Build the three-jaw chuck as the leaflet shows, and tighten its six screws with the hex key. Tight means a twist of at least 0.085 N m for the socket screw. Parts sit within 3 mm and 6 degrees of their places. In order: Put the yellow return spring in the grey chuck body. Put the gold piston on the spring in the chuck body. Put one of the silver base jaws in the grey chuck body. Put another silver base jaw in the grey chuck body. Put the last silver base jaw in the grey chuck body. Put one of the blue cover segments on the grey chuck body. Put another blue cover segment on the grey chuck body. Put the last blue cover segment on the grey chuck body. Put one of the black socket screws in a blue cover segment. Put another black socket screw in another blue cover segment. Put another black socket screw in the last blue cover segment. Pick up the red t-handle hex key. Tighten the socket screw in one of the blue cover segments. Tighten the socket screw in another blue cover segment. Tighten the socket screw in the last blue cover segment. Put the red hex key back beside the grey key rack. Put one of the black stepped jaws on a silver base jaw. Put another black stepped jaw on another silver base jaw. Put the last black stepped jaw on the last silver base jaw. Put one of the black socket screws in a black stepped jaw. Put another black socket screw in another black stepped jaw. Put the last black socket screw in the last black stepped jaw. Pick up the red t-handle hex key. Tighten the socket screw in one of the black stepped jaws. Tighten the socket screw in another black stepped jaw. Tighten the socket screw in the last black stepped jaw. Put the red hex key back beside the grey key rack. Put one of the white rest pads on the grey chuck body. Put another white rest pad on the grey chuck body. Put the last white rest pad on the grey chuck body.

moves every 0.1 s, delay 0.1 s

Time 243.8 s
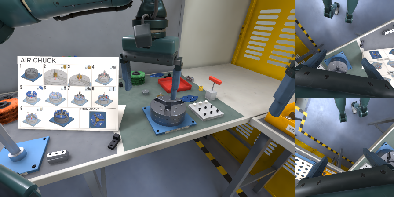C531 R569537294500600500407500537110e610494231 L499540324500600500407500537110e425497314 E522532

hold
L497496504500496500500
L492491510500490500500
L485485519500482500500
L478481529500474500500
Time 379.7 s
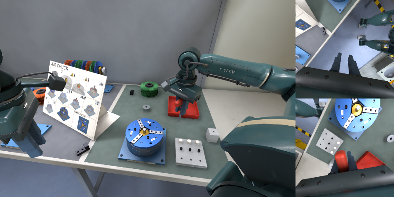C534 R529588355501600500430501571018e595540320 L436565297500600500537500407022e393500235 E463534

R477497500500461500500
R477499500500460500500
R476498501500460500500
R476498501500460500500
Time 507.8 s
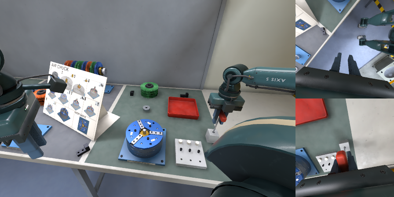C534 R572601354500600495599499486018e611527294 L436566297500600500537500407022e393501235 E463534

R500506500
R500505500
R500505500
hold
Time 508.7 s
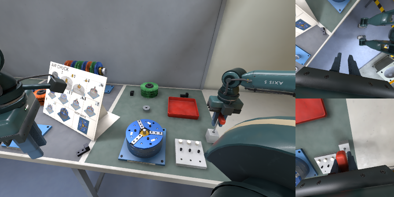C534 R572605354500600495599499486018e610527295 L436566297500600500537500407022e393501235 E463534

R500512501500499500500
R500512501
R500511500
R500509500
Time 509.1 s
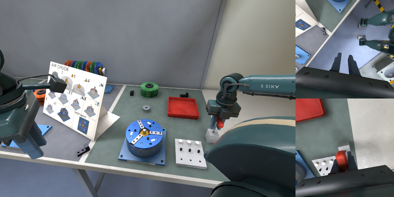C534 R572611354500600495599499487018e610528298 L436566297500600500537500407022e393501235 E463534

R500507500
R500504500
hold
hold
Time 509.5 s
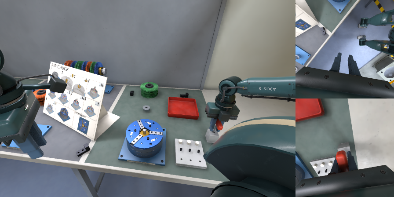C534 R573613354500600495599499487018e609528298 L436566297500600500537500407022e393501236 E463534

R500500500
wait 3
R500501500500500500517
hold
hold
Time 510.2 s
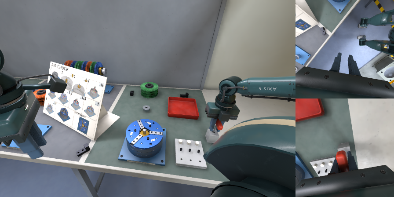C534 R572613354500600495599499487027e609528298 L436566297500600500537500407022e393501235 E463534

hold
hold
hold
R500499500
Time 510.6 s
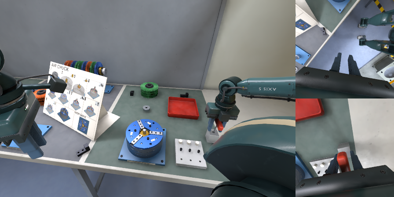C534 R573613354500600495599499487035e609528298 L436566297500600500537500407022e393501235 E463534

R500491500
R500481500
R500472500
R501468499
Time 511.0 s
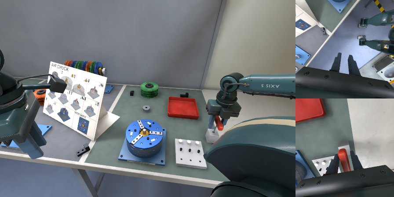C534 R572608354500600495599499487035e610527297 L436566297500600500537500407022e393501235 E463534

R501465499
R499466499
R487474498500502500500
R470485496500504500500
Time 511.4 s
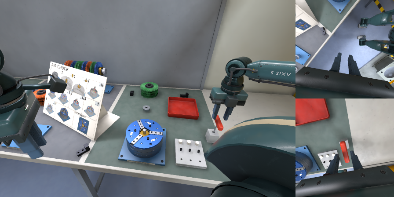C534 R572593354500600495599499487035e611525293 L436566297500600500537500407022e393501235 E463534

R452495495500506500500
R441500493500508500500
R436503492500509500500
R436504492500509500500
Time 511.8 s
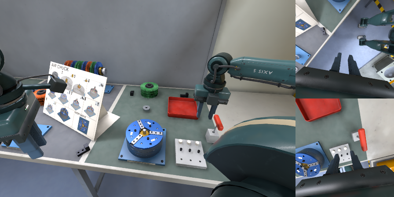C534 R551591351500600496597499477035e608529301 L436566297500600500537500407022e393501235 E463534

R437505493500509500500
R436505493501510500500
R436506493501510500500e456534543
R436507492501509500500e452529539
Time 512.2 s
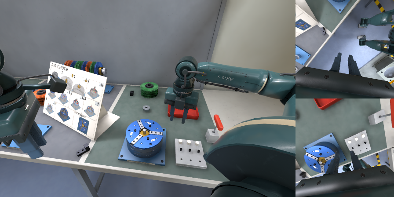C534 R520594348500600497593499462035e591546324 L436566297500600500537500407022e393501235 E463534

R437507492501509500500
R437508493500509500500
R436509493500509500500
R435510492501509500500
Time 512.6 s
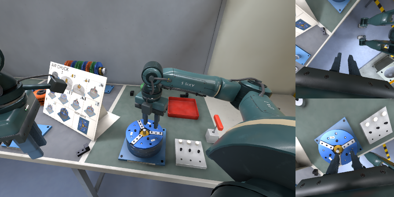C534 R497597345500600497588499452035e574554335 L436566297500600500537500407022e393501235 E463534

R436512492501509500500
R436513492501509501500
R437515493500509501500
R438516493500509501500
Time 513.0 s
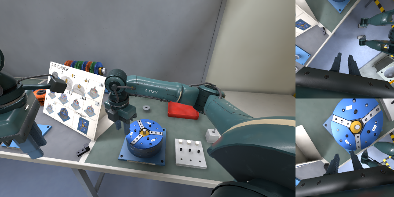C534 R467603341500600498580499440035e540562341 L436566297500600500537500407022e393501235 E463534

R437518493501509501500
R437519493501509500500
R442519494501509501500
R446518494501508501500
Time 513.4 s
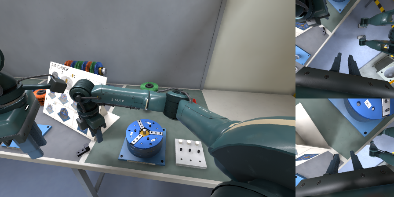C534 R444610338501600499572499431035e521564338 L436566297500600500537500407022e393501235 E463534

R458515496501506501500
R470510497501504501500
R485506499
R494503501500501501500
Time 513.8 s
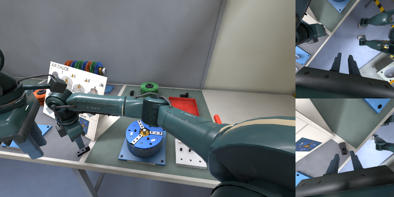C534 R427615336500600500566500425035e502564330 L436566297500600500537500407022e393501235 E463534

R500501501
hold
R501500501500500500504
R502506503
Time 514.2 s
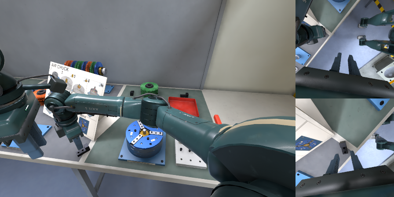C534 R427616336499600500566500425035e502564330 L436566297500600500537500407022e393501235 E463534

R505513506500501499500
R505518505
R503517503
R501516501
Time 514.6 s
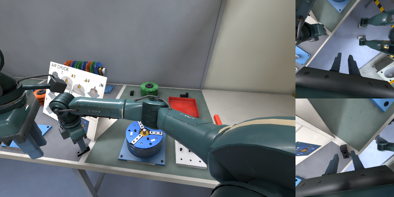C534 R429621338500600500565500424039e503566330 L436566297500600500537500407022e393501235 E463534

R500514501
R499513500
R500512500
R500509500
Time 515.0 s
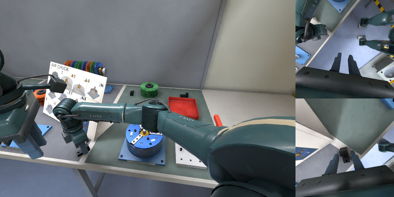C534 R429627338501600500565500424039e503569329 L436566297500600500537500407022e393501235 E463534

hold
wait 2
R500500500500500500462
hold
hold
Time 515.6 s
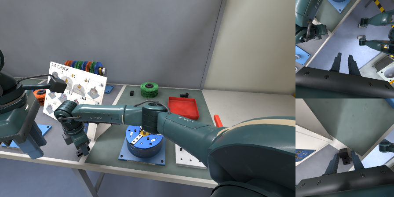C534 R429628338500600500565500424039e503569328 L436566297500600500537500407022e393501235 E463534

hold
hold
hold
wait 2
R500494500
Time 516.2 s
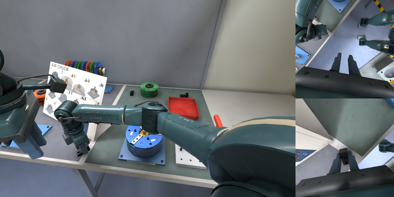C534 R429629338501600500565500424022e503569328 L436566297500600500537500407022e393501235 E463534

R501487500
R506475501500495500500
R513468501500488500500
R524468502500478500500
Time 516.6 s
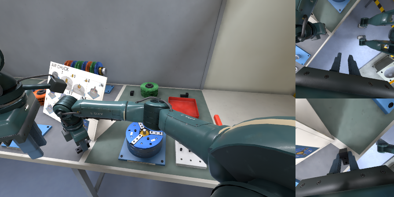C534 R432619339500600500571500430022e506566331 L436566297500600500537500407022e393501235 E463534

R534475503500469500500
R539479505500464499500
R541481505500463499500
R542482504500462499500
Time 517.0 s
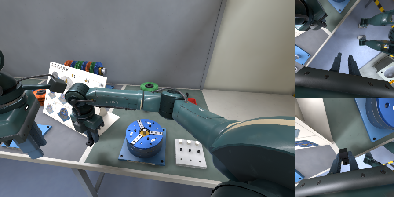C534 R445611340500600501594500465022e517563337 L436566297500600500537500407022e393501235 E463534

R542484504500462500500
R543485505500462500500
R544487505500462499500
R544488505500462499500
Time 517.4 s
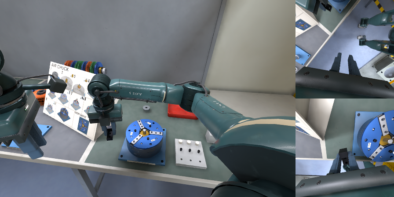C534 R465604342500600501597500525022e539558342 L436566297500600500537500407022e393501235 E463534

R545490505500462499500
R545492505500462499500
R545494505500462499500
R544497504500462499500
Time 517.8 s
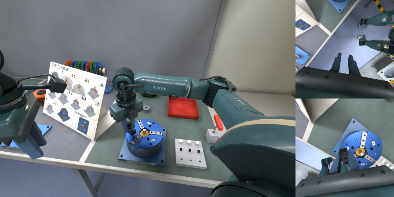C534 R484600344500600501569499573022e558554340 L436566297500600500537500407022e393501235 E463534

R543499504500463500500
R541502505499465500500
R537504505500468499500
R526509503500477499500
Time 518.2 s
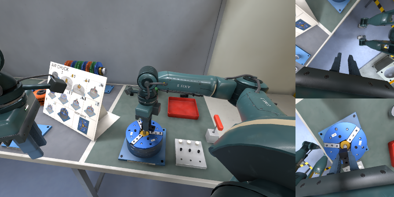C534 R499600346500600500530500595022e571552336 L436566297500600500537500407022e393501235 E463534

R515513501500488500500
R506510500500495500500
hold
hold
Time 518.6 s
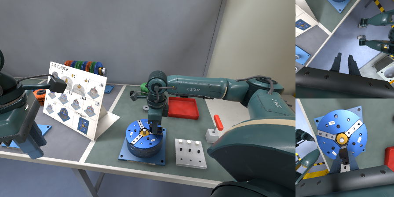C534 R505604346500600500513500599022e579551332 L436566297500600500537500407022e393501235 E463534

hold
R499501501
R500502501499500500500
R500504501499500499500
R500504500
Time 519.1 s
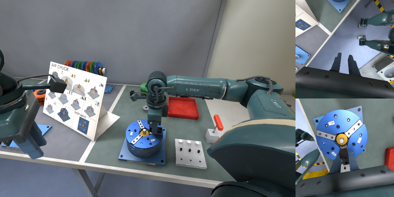C534 R505605347500600499513501599022e578551333 L436566297500600500537500407022e393501235 E463534

R500504500
R500504500
R500505500
R500505500
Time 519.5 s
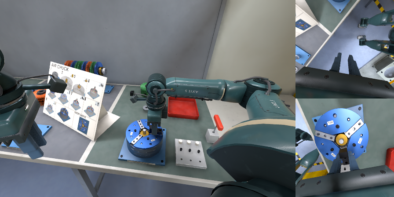C534 R505607347501600499513500599022e578552333 L436566297500600500537500407022e393501235 E463534

R500504500
hold
hold
R500501500499500500510
R500501500499500500508
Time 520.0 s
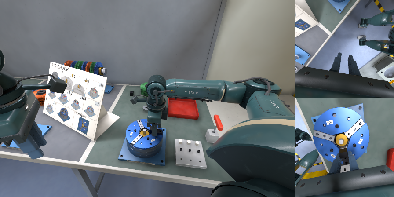C534 R505608347501600499513500599023e578552333 L436566297500600500537500407022e393501235 E463534

R500501500500500500500
hold
hold
hold
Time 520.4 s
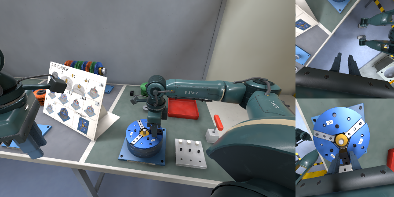C534 R505608347501600499513501599030e578552333 L436566297500600500537500407022e393501235 E463534

R500496500
R500488500
R500481500
R500477500
R509480503
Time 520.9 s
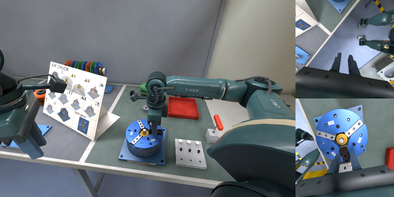C534 R505603347501600499513501599030e578550333 L436566297500600500537500407022e393501235 E463534

R524488509
R541497516
R553505520
R558509522500500501500
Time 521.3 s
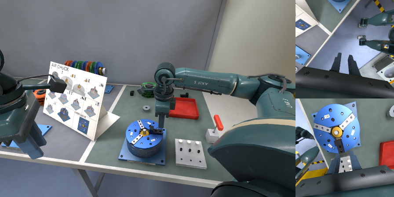C534 R514599350501600499513501599030e585547329 L436566297500600500537500407022e393501235 E463534

R559511523
R558512523501500501500
R553513521
R543513517
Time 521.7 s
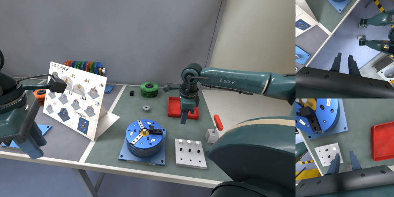C534 R541603361499600500513501599030e601538314 L436566297500600500537500407022e393501235 E463534

R532510513
R519507507
R508503503
hold
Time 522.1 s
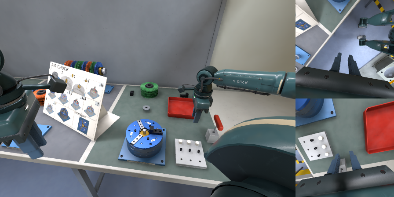C534 R553607365500600500513501599030e603536311 L436566297500600500537500407022e393501235 E463534

hold
hold
B500499501
B502494506
B504488512
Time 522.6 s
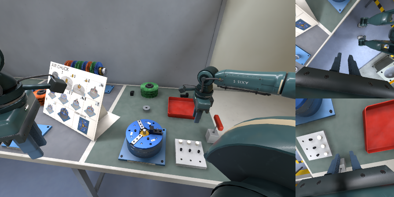C534 R554607365500600500513500599030e603536311 L436566297500600500537500407022e393501236 E463534

B507481519
B509475524
B511470529
B512468532
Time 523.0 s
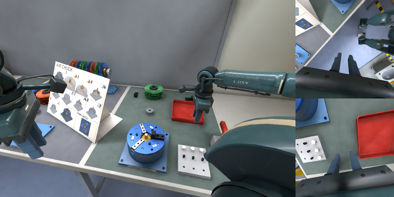C534 R554607365500600500513500599030e603536311 L436566297500600500537500407022e393501236 E463534

B513466534
B513465535
B512465534
B512467533
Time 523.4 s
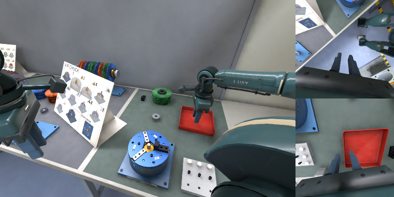C534 R554607365500600500513500599030e603536308 L436566297500600500537500407022e392501235 E463534

B511470530
B509475526
B507479521
B505485515
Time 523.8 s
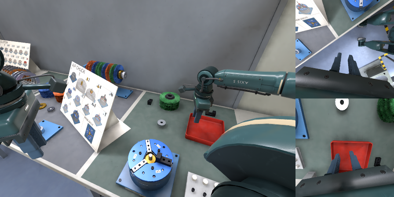C534 R554607365500600500513500599030e603536309 L436566297500600500537500407022e392501235 E463535

B503492508
hold
hold
hold
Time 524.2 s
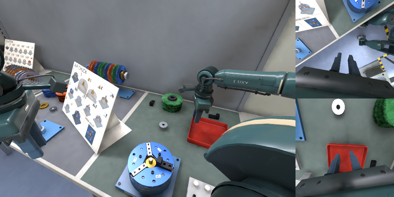C534 R554607365500600500513500599030e603536311 L436566297500600500537500407022e393501236 E463534

hold
hold
R509500506500502500508
R520500513500503500500
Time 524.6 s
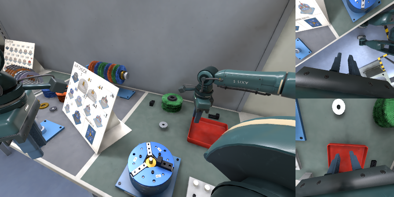C534 R555607366500600500514500599033e603536311 L436566297500600500537500407022e393501235 E463534

R533502522500505500500
R543504529500507500500
R549507534500508500500
R550510534500509500500
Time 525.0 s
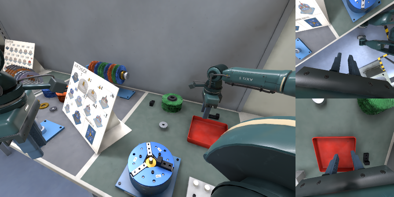C534 R569608376500600500522500598038e603536311 L436566297500600500537500407022e393501235 E463534

R548514533500508500500
R543516530501507500500
R532514522501506500500
R522510515
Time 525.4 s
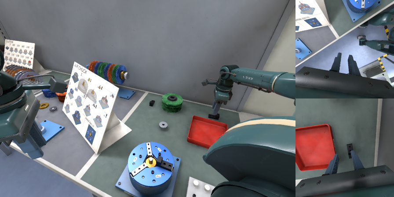C534 R588614388499600500533501594038e600540315 L436566297500600500537500407022e393501235 E463534

R510505508501502499500
hold
R500500500
hold
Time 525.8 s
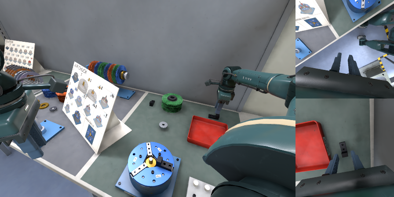C534 R592616391500600500535500594038e597543318 L436566297500600500537500407022e393501235 E463534

R501501500
R500507499499500500500
R499514498499500499500
R498517499
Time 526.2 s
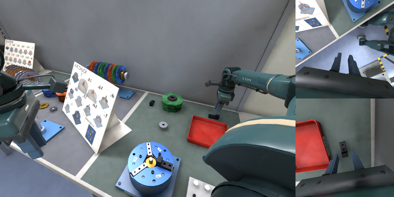C534 R592618391500600500535500594038e597543318 L436566297500600500537500407022e393501236 E463534

R499516500
R500514500
R500513500
R499512500
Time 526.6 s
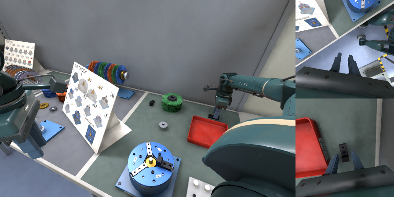C534 R592624390501600499535500594038e596545320 L436566297500600500537500407022e393501235 E463534

R499511500
R500507500
hold
hold
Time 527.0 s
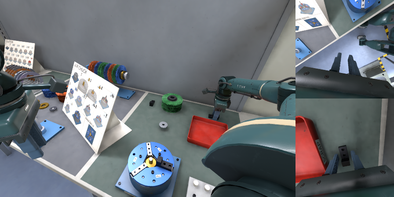C534 R592628390501600500535500594038e595546320 L436566297500600500537500407022e393501235 E463534

hold
R500500500499500500462
hold
hold
hold
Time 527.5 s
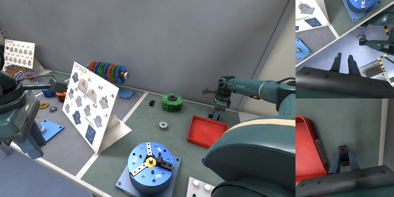C534 R592628390501600499535501594022e594547321 L436566297500600500537500407022e393501235 E463534

hold
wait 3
R500494500
R499486499
R494475495501502500500
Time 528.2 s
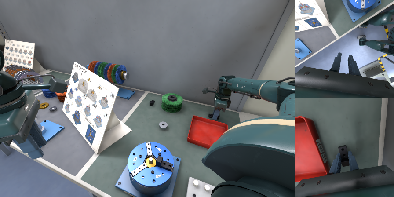C534 R592627390501600499535501594022e595546321 L436566297500600500537500407022e393501235 E463534

R486467489500505500500
R471468478500510500500
R457475469500515500500
R449479464499517500500
